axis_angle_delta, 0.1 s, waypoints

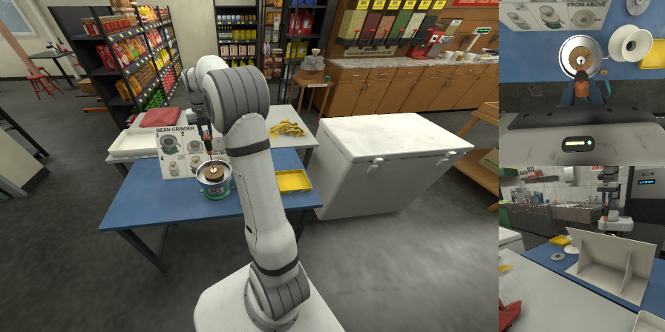R 622 -26 1150, -2 -2 -100, -30 -95 2, 24. Camera -4 110 1558, 64 -35 -68, -48 -88 0

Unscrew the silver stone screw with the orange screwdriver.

position: 0.0 -0.1 -0.3; rotation: 0.03 0.21 0.98 2.1; gripper: 1.4
